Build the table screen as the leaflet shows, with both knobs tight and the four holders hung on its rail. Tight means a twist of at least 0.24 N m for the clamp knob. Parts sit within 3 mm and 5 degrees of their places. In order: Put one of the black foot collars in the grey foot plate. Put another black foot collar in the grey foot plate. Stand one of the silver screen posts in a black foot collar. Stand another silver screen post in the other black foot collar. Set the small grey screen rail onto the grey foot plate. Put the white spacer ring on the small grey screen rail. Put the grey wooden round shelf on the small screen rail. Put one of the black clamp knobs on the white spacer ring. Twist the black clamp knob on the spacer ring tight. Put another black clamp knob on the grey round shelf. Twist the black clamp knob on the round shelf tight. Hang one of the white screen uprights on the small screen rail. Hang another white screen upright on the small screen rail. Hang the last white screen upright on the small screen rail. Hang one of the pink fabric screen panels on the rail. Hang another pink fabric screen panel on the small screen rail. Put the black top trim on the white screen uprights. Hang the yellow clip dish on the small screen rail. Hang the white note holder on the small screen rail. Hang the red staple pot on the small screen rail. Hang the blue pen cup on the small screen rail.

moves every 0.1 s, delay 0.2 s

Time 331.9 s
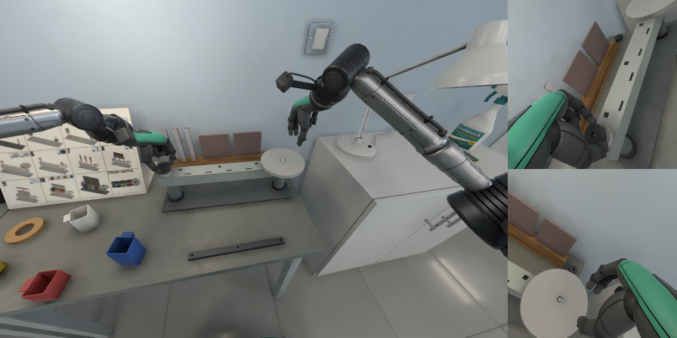C541 R533564358500600500488500599042t515518624i524576625m506576625r490540566l479539560e598552286 L434585345500600500449500414018t519476624i517430625m506455563r490457556l478458551e385524250 E492530

Lt498510500i499492501m500501506r500501504l500501503
Lt499508500i499495500m500500506r500502507l501503504
Lt499503500i499499500m500500506l501501505
L500499500m500500505r500500504
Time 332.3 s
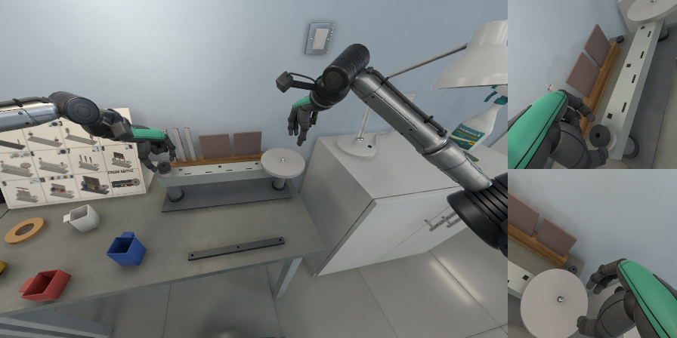C541 R533564358500600500488500599042t515518624i524576625m506576625r490540566l479539560e598552286 L434582345500600500449500414027t516482624i516423625m506456566r490458558l478459552e385524250 E492530

R500500504500499500500 L499493501500499500500m500501504r500500502l500500503
R500500508500497500500 L499486502500498500500r500500502
R500499513500496500500 L500478503500496499500m500500501l500500502
R499497516500495500500 L501474504501494499500m500500501r500500502
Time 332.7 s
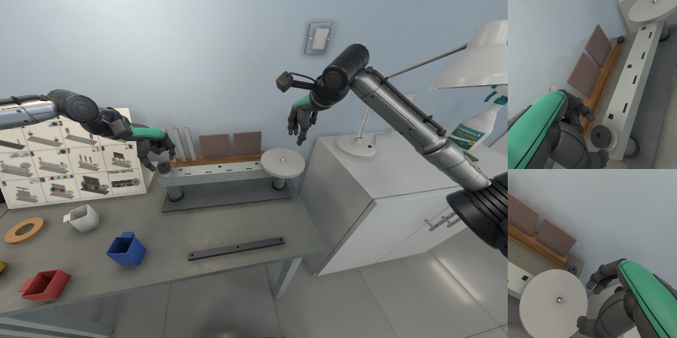C541 R534564358500600500488500599042t515518624i524576625m506576625r490540566l479539560e598552286 L434582346500600500449500414031t515485624i515422625m506456573r490459564l479460558e385523250 E492530

R499497519500494500500 L500472507501491500500r500501501l500500501e504486502
R499498520501494500500 L500473509500488500500e507483503
R499498521501494500500 L500473513500486500500
R498500520500493500500 L501476515499485500500
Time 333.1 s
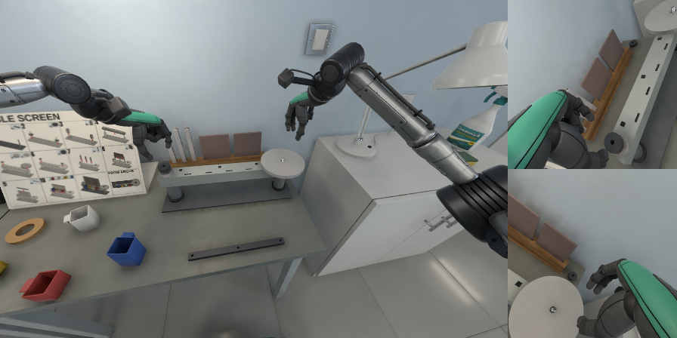C541 R533564366500600500479500598042t515518624i524576625m506576625r490540566l479539560e595551288 L434571348501600501459501409031t515485624i515422625m506457574r490460566l479461559e386520250 E492530

R498497521500493500500 L503474520500486501500
R498497521501494500500 L504476522500486501500
R498497520501494501500 L505479525500486500500
R498497520501494501500 L505480527501485500500
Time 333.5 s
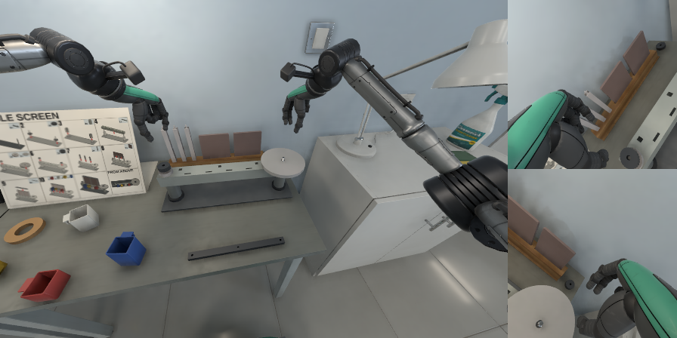C542 R532563374500600499470501595042t515518624i524576625m506576625r490540566l479539560e590550291 L434560355500600500478500402031t515485624i515422625m506457574r490460566l479461560e391513254 E492530

R498498521501493500500 L506482531501486500500
R498498521501493500500 L506482533500486501500e535490525
R498498519500494500500 L507486532500487501500e537493525
R499498516500496500500 L507489529501489501500e535497522
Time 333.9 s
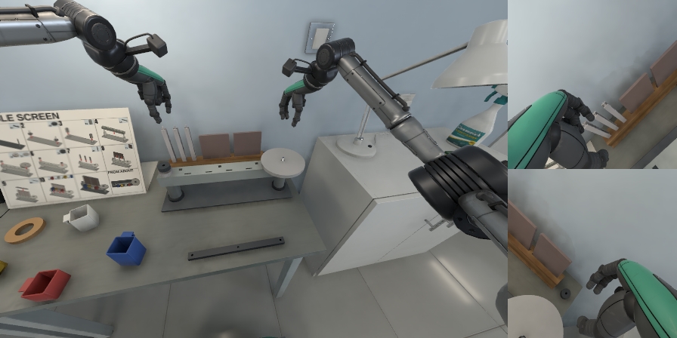C541 R531562382499600500462500593042t515518624i524576625m506576625r490540566l479539560e583547295 L436553365501600500496500400031t515485624i515422625m506457574r490460566l479461560e400509263 E492530

R499499512501497500500 L505494523501491500500
R499499509501497500500 L503496517501494500500
L502497509501497500500
R499498501
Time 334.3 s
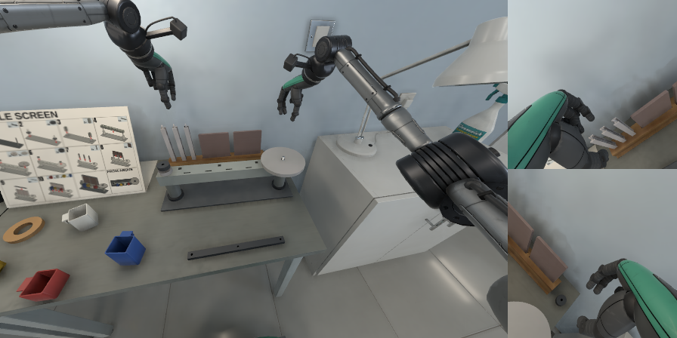C542 R532558393499600500456500590042t515518624i524576625m506576625r490540566l479539560e578541302 L439545382501600500512500401031t515485624i515422625m506457574r490460566l479461560e415505277 E492530

hold
hold
R500500500
Rt500497501i500504501m500496498
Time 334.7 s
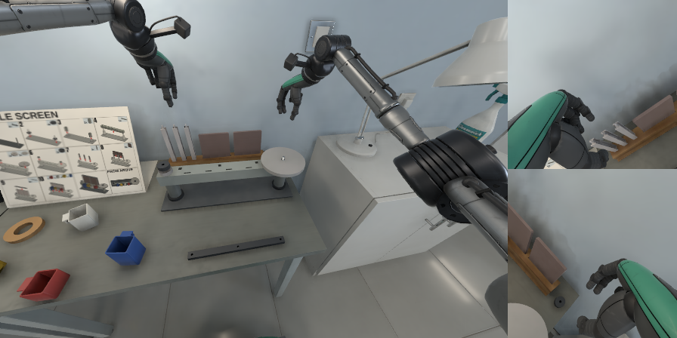C541 R531562395499600500455500589042t515518624i524576625m506576625r490540566l479539560e576544303 L440549385501600501515500401031t515485624i515422625m506457574r490460566l479461560e418509279 E492530

Rt499488502i497514502m499483488
Rt500478501i495522501m499470468
Rt500475498i493523497m500475459
Rt500482497i494515496m501487468
Rt500491498m501498482
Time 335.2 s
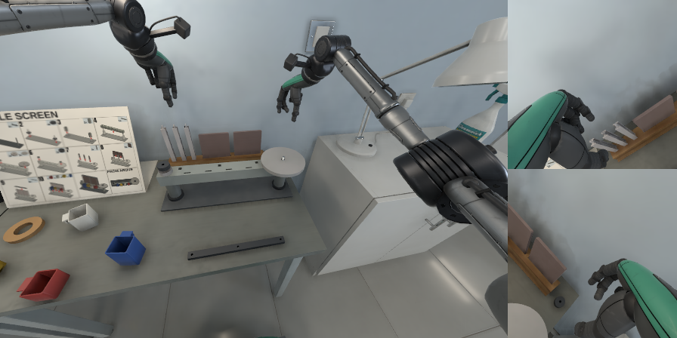C542 R532558395499600500455500589052t515506626i521591628m505556610r490540566l479539560e576540302 L440545384500600501515501401031t515485624i515422625m506457574r490460566l479461560e418505279 E492530

Rm500500492
hold
R500500500 L500501500
R500507500e497509501 L500507500499500500500e495519505
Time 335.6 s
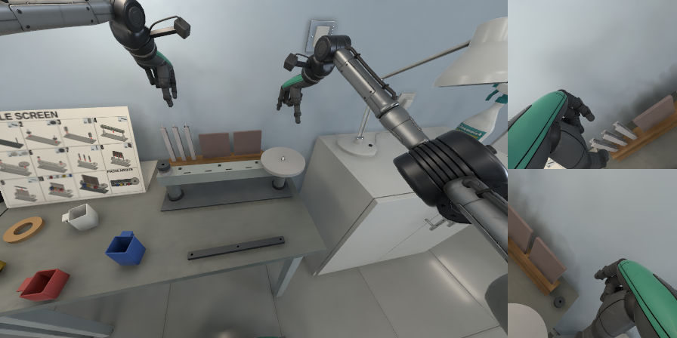C541 R531562395499600500455500589070t515488623i515603624m506544576r490540566l479539560e576544303 L440549385500600501515501401031t515485624i515422625m506457574r490460566l479461560e418509279 E492530

R500518501499500500500e494525504 L500517501e489543511
R500528501e493539507 L498528502e487559514
R499532502e494544507 L497532503499500500500e488563514
R500524502e496539507 L499525502e492555512
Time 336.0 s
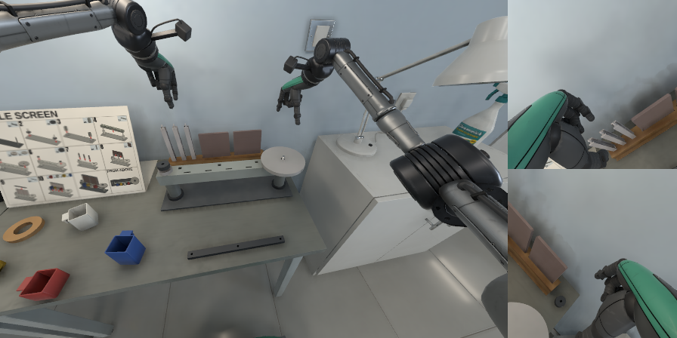C541 R531565395499600500455500589070t515488623i515604624m506544575r490540566l479539560e575548304 L440551385501600500514500401031t515485624i515422625m506457574r490460566l479461560e416517281 E492530

R500518499e496536508 L500518498e495550511
R501510497e496533509 L501510496501500501500e498548512
R500502497501500500500e495524508 L500502497e503540511
R500496499e496511504 L500497499e505522507
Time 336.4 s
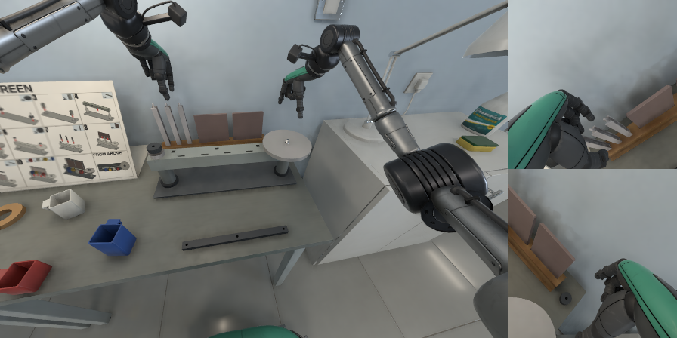C545 R535560388499600499456501590070t515488623i515604624m506544575r490540566l479539560e577550297 L443547378501600499514499401031t515485624i515422625m506457574r490460566l479461560e415525278 E492530

R500495499e497500501 L501495499500500500500e504506502
hold
hold
R499507505499498500500t500501500i500499500
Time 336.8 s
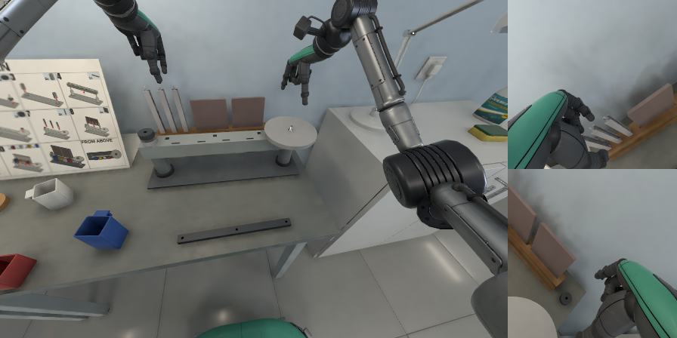C547 R534551380499600500455499590070t515488623i515604624m506544575r490540566l479539560e574546293 L442537370500600500514500401031t515485624i515422625m506457574r490460566l479461560e415525275 E492530

R498511511499496501500t500506501i500493501
R497516516499494502500t500511501i500489500
R497520518499493502500t500515501i500492500
R496524518498491502500t500513500i500495498
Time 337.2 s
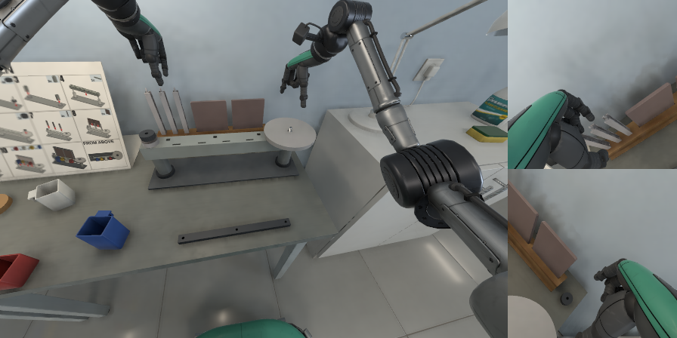C547 R533558385499600499452500588065t515490624i515598626m506544575r490540566l479539560e573550297 L441543372500600500516500401031t515485624i515422625m506457574r490460566l479461560e416530276 E492530

R496527516498491503500t500512500i500493499
R497528514500493501500t500512500i500489500
R497529511502495499500t500502500i500498500
R497531508502496498500t500506500i500495500m500500498r500500499l500501498 L500500499
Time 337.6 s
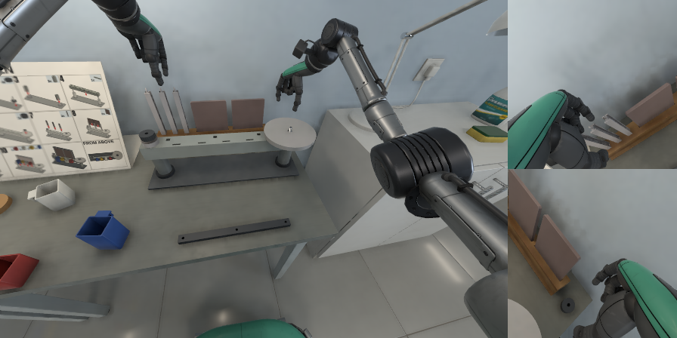C547 R531567392496600496442501581044t515507624i515588625m506544575r490540566l479539560e567546299 L441542372500600500516500401031t515485624i515422625m506457574r490460566l479461560e416530276 E492530

R496533507502497498500t500502500i500496500m501500500r500500501l501500500
R496530506502498498500t500503500r500500501
R496525503502499498500m500500501l500500501
R498519501502499498500t500506499i500494499m500500498r500500498l500500499
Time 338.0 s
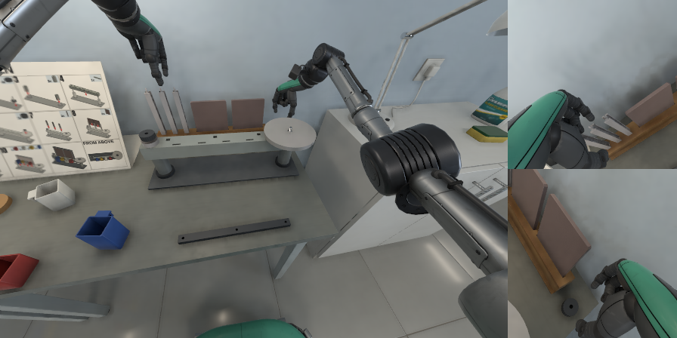C547 R530580396498600497437501577032t515514624i515580625m506544574r490540565l479539559e562546299 L441543371500600500516500401031t515485624i515422625m506457574r490460566l479461560e416530276 E492530

R498514500t500501500i500499500m499500500r500500499l500500499
R499507500
Rm500500501r500500501l500500501
hold
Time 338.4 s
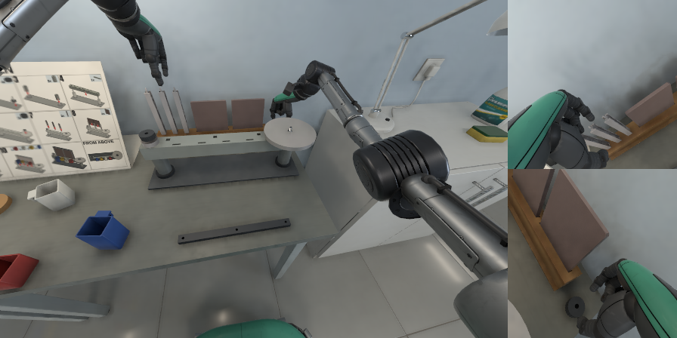C547 R529588397500600499436501576027t515518624i515575625m506544573r490540565l479539559e561548299 L441543371500600500516500401031t515485624i515422625m506457574r490460566l479461560e416530276 E492530

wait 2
R500500499
R500502500
R500505500
R500506500
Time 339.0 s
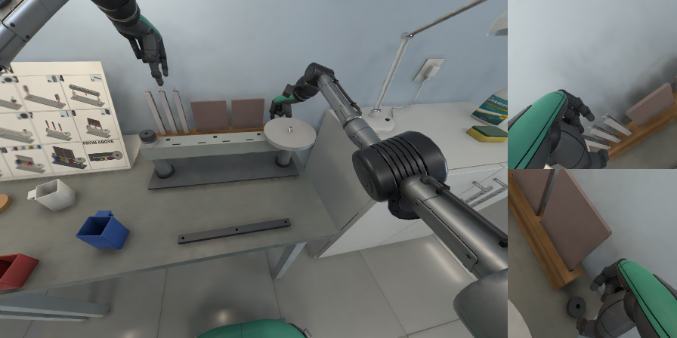C547 R528589397500600500436500576029t515516624i515577625m506544574r490540566l479539560e561549299 L441543372500600500516500401031t515485624i515422625m506457574r490460566l479461560e416530276 E492530

R500506500
R500505501
R499505501
R500505500
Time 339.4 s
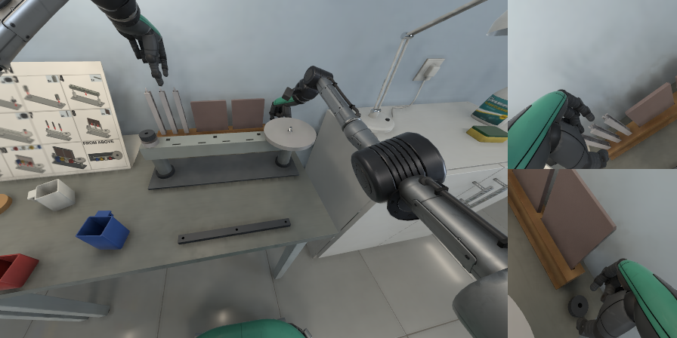C547 R529591397500600499436500576029t515516624i515577625m506544574r490540566l479539560e560549299 L441543372500600500516500401031t515485624i515422625m506457574r490460566l479461560e416530276 E492530

R500505500
R501506500
R500506500
R500506500
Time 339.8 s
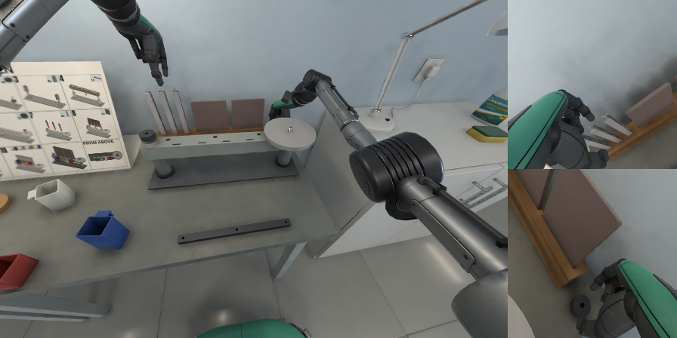C547 R528594397500600499436500576029t515516624i515577625m506544574r490540566l479539560e560549299 L441543372500600500516500401031t515485624i515422625m506457574r490460566l479461560e416530276 E492530

R500505500
R500505500
R500505500
R500505500
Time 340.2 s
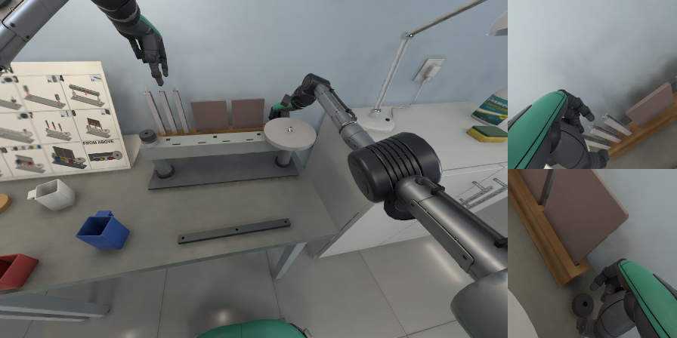C547 R528597398500600500436500577029t515516624i515577625m506544574r490540566l479539560e559549299 L441543372500600500516500401031t515485624i515422625m506457574r490460566l479461560e416530276 E492530

R499504500
R499504500
hold
R500501500
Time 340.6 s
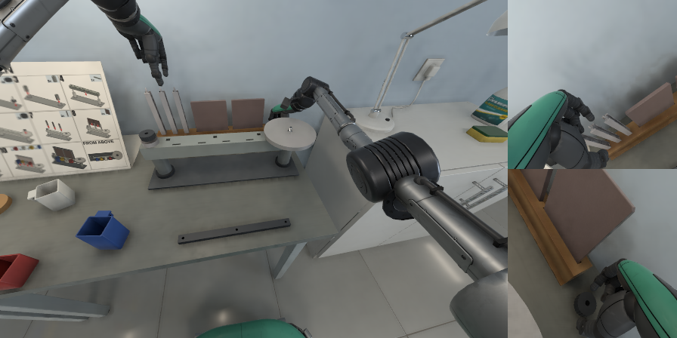C547 R528599398500600500436500576029t515516624i515577625m506543574r490540566l479539560e558549299 L441543372500600500516500401031t515485624i515422625m506457574r490460566l479461560e416530276 E492530

hold
hold
Rt500503500i500498500
Rt500506500i500495500
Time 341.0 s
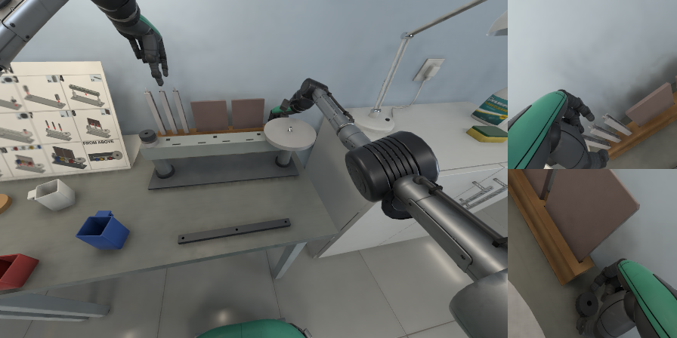C547 R528600398500600499436500576029t515516624i515577625m506544574r490540566l479539560e558549299 L441543372500600500516500401031t515485624i515422625m506457574r490460566l479461560e416530276 E492530

Ri500495500
Rt500505500i500495500
Rt500504500i500495500
Rt500504500i500495500
Rt500501500i500498500
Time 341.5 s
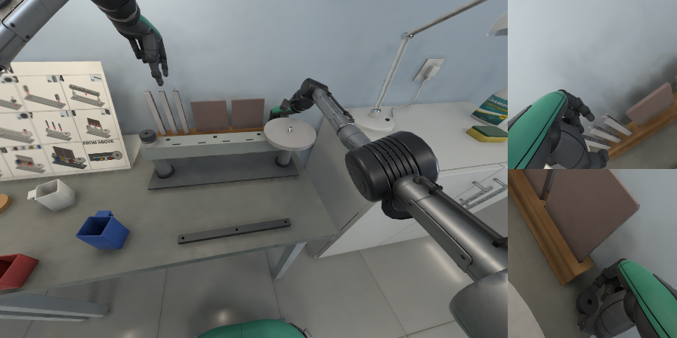C547 R528600398500600500436500576021t515522625i515572626m506543574r490540566l479539560e558549299 L441543372500600500516500401031t515485624i515422625m506457574r490460566l479461560e416530276 E492530

Rt500506499i500494499m500500498r500500498l500500498
Rt501507498i501493498m500500497r500500497l501500497
Rt501509498i501491498m500500497
Ri501491498m500500497r500500497l501501497
Rt500509498m500500497r500500497
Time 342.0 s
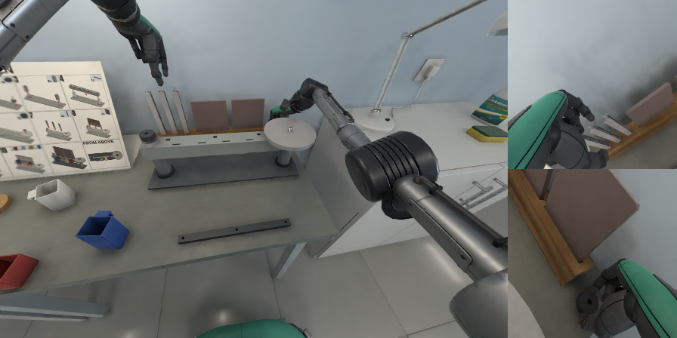C547 R528600398500600500436500576018t515523624i515570626m506544572r490540564l479539558e558549299 L441543372500600500516500401031t515485624i515422625m506457574r490460566l479461560e416530276 E492530

Rm500500497l500500498
R500498499i501491498m500500497r500500497l500500498
R500494499i501490498m500500497l500500498
R500490499m500500497r500501497l500501498
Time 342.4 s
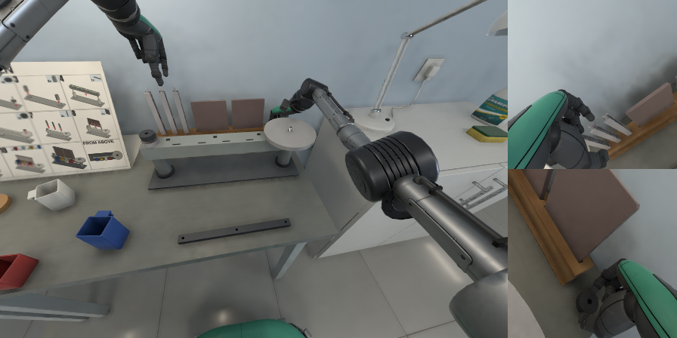C547 R528600398500600499436500576018t515524624i515570625m506544569r490540561l479540555e558549299 L441543372500600500516500401031t515485624i515422625m506457574r490460566l479461560e416530276 E492530

R500484499m500500497l500501498
R500478499501499500500m500501498r500501498
R501474498
R502472498500500500500t500510498m500501499r500501499l500501499
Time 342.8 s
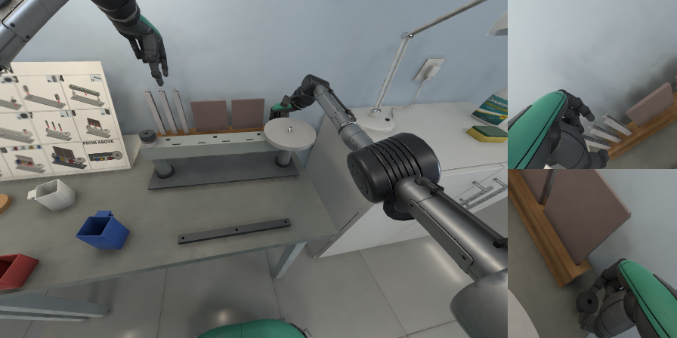C547 R528597398500600500436500577018t515524624i515569625m506544565r490540558l479540553e559549298 L441543371500600500516500401031t515485624i515422625m506457574r490460566l479461560e416530276 E492530

R501471497
R501471497
R502472496r500502499
R502472495
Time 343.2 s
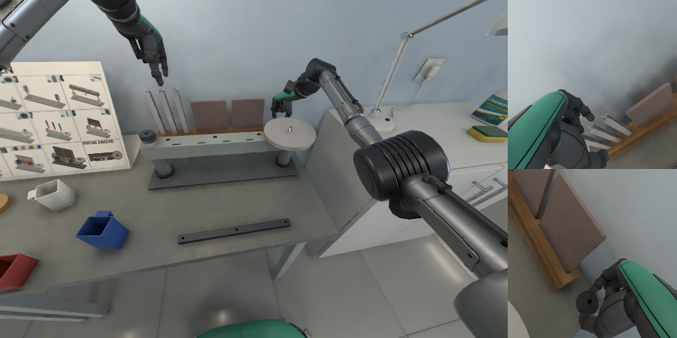C547 R529587397500600500435500576018t515524624i515569625m506545563r490541557l478541551e561548299 L441543372500600500516500401031t515485624i515422625m506457574r490460566l479461560e416530276 E492530

R502472493
R501471492
R500470490500499500500
R500469488
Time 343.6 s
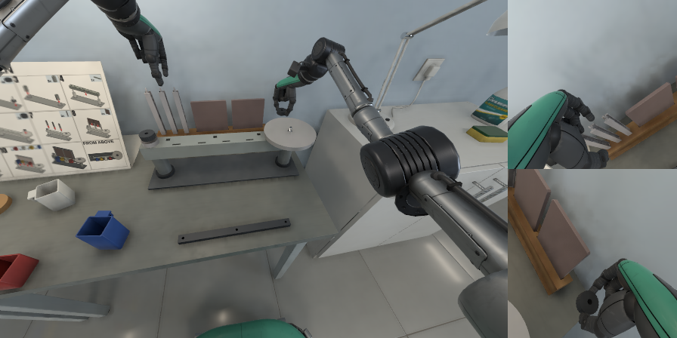C547 R529574395500600500435500576018t514524624i515569625m506545563r490543556l478542551e564546299 L441543372500600500516500401031t515485624i515422625m506457574r490460566l479461560e416530276 E492530

R501472485e512498499
R501475482t501511498i501490498
R501481481499499500500i501489498
R500487480i502489498
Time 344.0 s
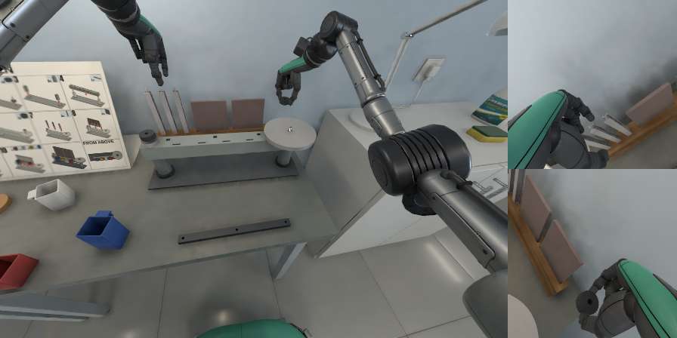C547 R529562390500600501435500576018t514524624i515569625m506545563r490543556l478542551e567545299 L441543372500600500516500401031t515485624i515422625m506457574r490460566l479461560e416530276 E492530

R500493478
R500497475500499500500
R500498473
R500499471499499500500
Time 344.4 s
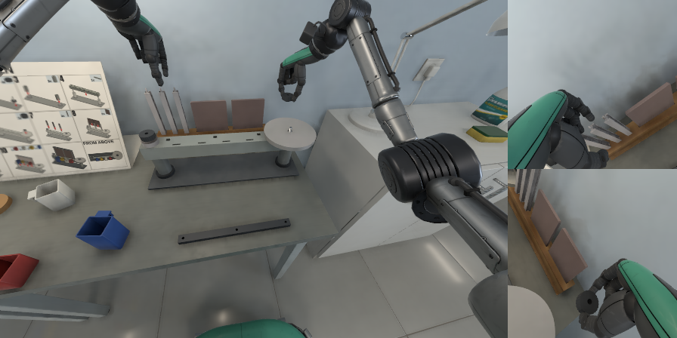C547 R530556383500600501434500575018t514524624i515569626m506545563r490543556l478542551e572549297 L441543372500600500516500401031t515485624i515422625m506457574r490460566l479461560e416530276 E492530

R500499470
R500499470499499500500
R500500470
R500502472
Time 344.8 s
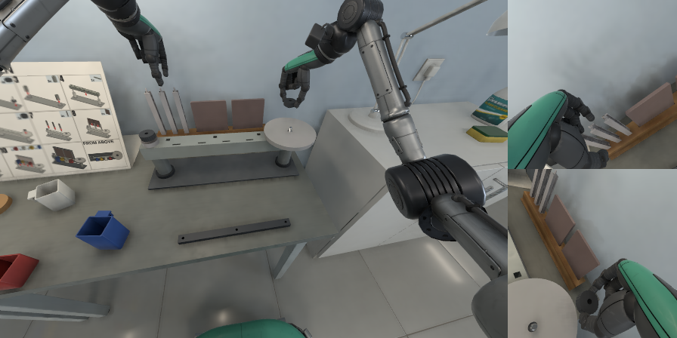C547 R530555371501600501433500575018t514524624i515569626m506545563r490543556l478542551e578556294 L441543372500600500516500401031t515485624i515422625m506457574r490460566l479461560e416530276 E492530

R500505475
R499507479
R499507484
R500505489t502509499i501490498
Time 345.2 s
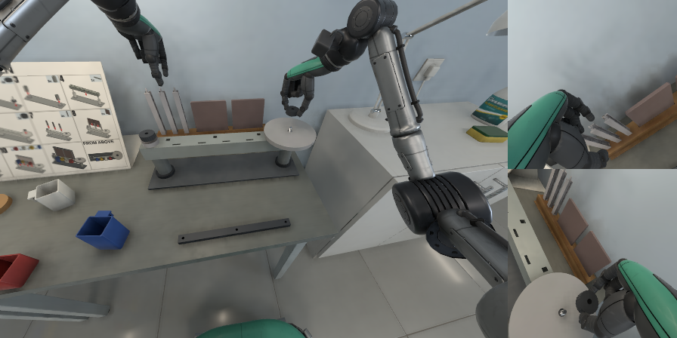C547 R530556360501600501433500574018t514524624i515569626m506545563r490543556l478542551e583562290 L441543372500600500516500401031t515485624i515422625m506457574r490460566l479461560e416530276 E492530

R500503494t502508499i501492498
Rt501505499i500495499m500500501r499499501l500500501
R500500499m500499502r500499502l501499502
Rm500499503r500499503
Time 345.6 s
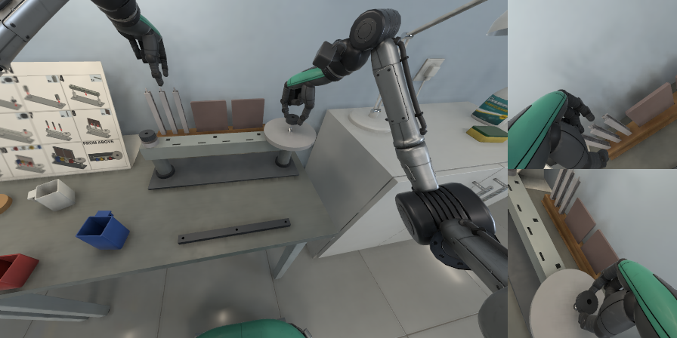C547 R530559354500600500433500574018t515524625i515569626m506545563r490543556l478542551e585565287 L441543372500600500516500401031t515485624i515422625m506457574r490460566l479461560e416530276 E492530

Rt500506499m500499503l501499502
R500500500
R500502501
R500503501
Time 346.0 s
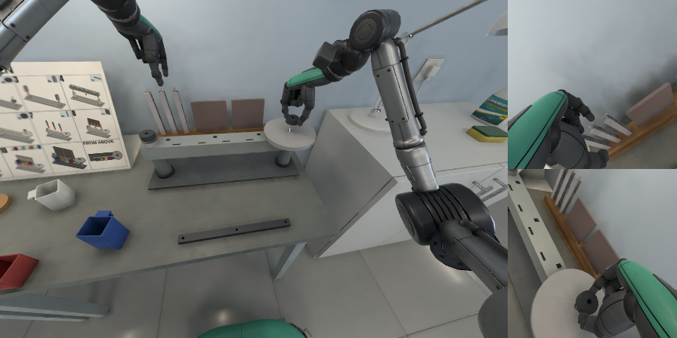C547 R530559354500600500433500574018t515523624i515569626m506544566r490542559l479541553e585565287 L441543372500600500516500401031t515485624i515422625m506457574r490460566l479461560e416530276 E492530

R501504500
R501503500
R500503500
R500502500
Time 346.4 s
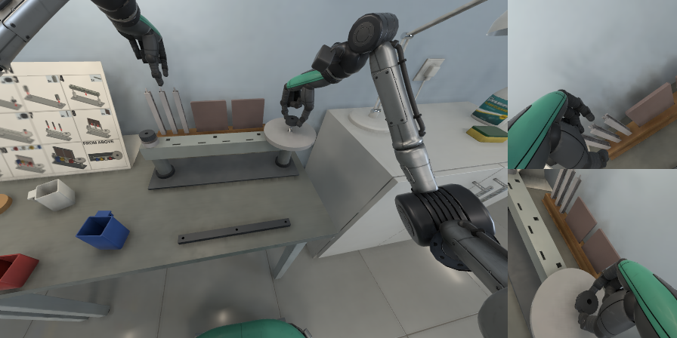C547 R530560354500600500433500574018t515523624i515569626m506544567r490542559l479540554e585566287 L441543372500600500516500401031t515485624i515422625m506457574r490460566l479461560e416530276 E492530

R500501499
R500500499
R500501499
R500501500
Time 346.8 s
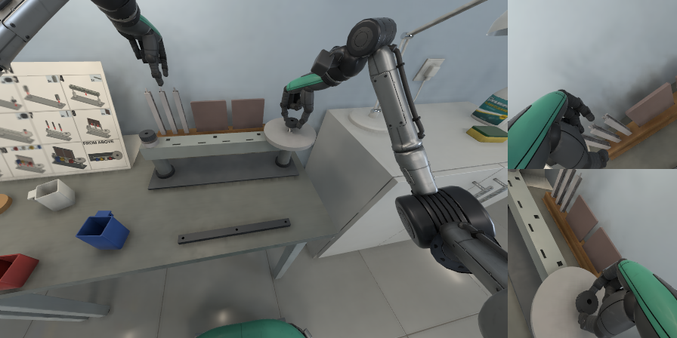C547 R530561354500600500433500574018t515523624i515569626m506544567r490542559l479540554e586566286 L441543372500600500516500401031t515485624i515422625m506457574r490460566l479461560e416530276 E492530

R500502500t499506499i501494499m500500501r500499501l500500501
hold
R500502500
hold
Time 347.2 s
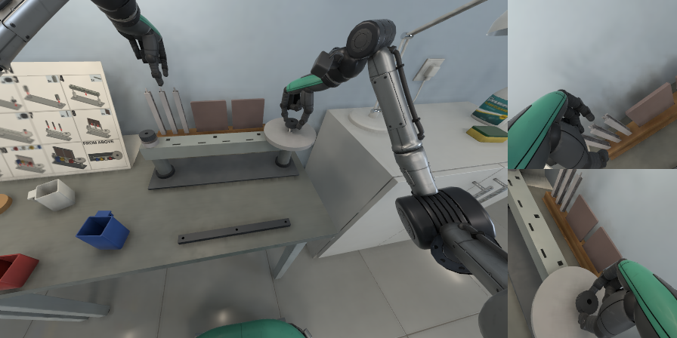C547 R530562354500600500433500574018t515523624i515569626m506543567r490542559l479540554e586567286 L441543372500600500516500401031t515485624i515422625m506457574r490460566l479461560e416530276 E492530

R501501500
R500501499
R500502499
hold
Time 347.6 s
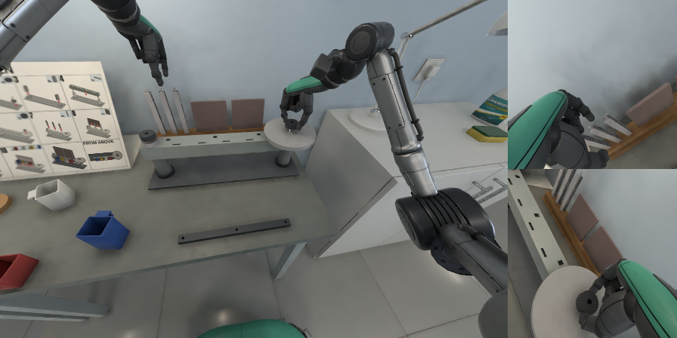C547 R530563355500600500433500574018t514523624i515569626m506543567r490541560l479540555e586567286 L441543372500600500516500401031t515485624i515422625m506457574r490460566l479461560e416530276 E492530

R500501500
R500501500
R500501500
R500501500
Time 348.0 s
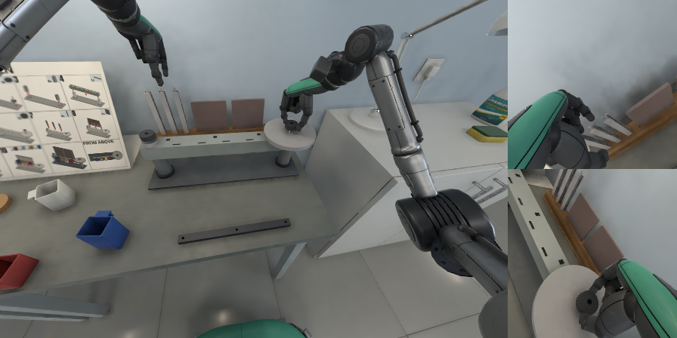C547 R530563354500600500433500574018t514523624i515569626m506543567r490541560l479540555e586568286 L441543372500600500516500401031t515485624i515422625m506457574r490460566l479461560e416530276 E492530

R500501500
R500501500
R500501499
hold
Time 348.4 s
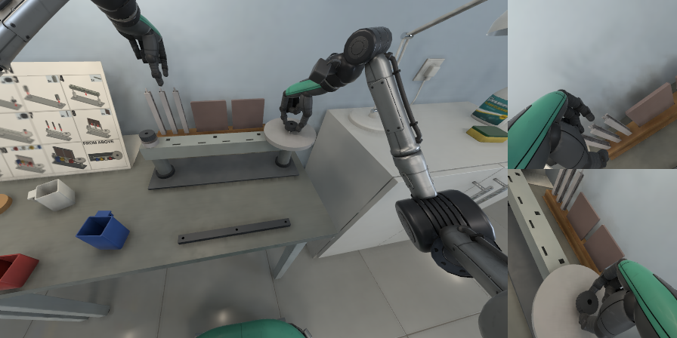C547 R530564355500600500433500574018t514523624i515569626m506543567r490541560l479540555e586568285 L441543372500600500516500401031t515485624i515422625m506457574r490460566l479461560e416530276 E492530

R500500500t501506499i501493499
Rt502507499m500501500r500501499l500500499
Rm500501499
Rt501507499
Rm500500499
hold
Rt501509499i501492499
Rt500501500i500499500m500500502r500500501l500500501
Rt500495500i500505500m500500503r500500502l500500502
Rt497496500i503504500m500500503r500500503l500500503
Rt490499500i510501500m500500503
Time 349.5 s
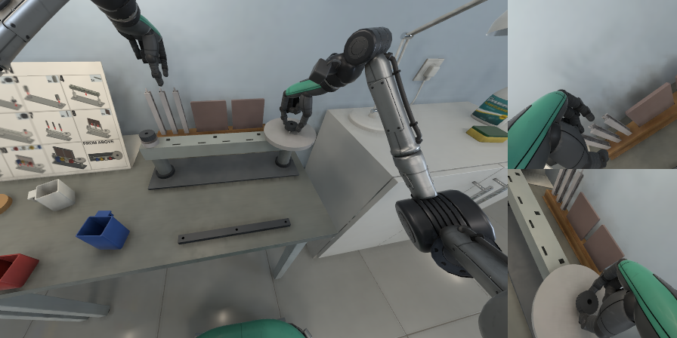C547 R530564355500600500433500574018t514523625i515570626m507544567r490542559l478540554e586568285 L441543372500600500516500401031t515485624i515422625m506457574r490460566l479461560e416530276 E492530

Rt484505500i516495500r500499502
Rt483509500i516492500m500500502r500499502l501499501
Rt490509499i509492499l501499501
Rt499509500i501491499m500501502l500500501
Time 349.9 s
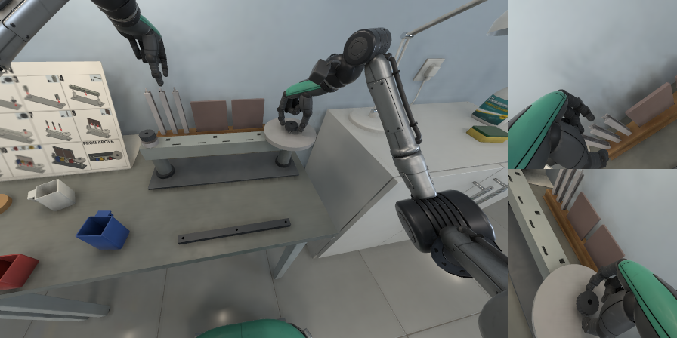C547 R530564355500600500433500574022t504521625i526572626m507544571r490542563l478540557e586568285 L441543371500600500516500401031t515485624i515422625m506457574r490460566l479461560e416530276 E492530

Rt506510500i496491499r500500501l500500501
Rt508509500i494491498
Rt507505500i494493498
Rt508503500i494494498r500500501l500500501
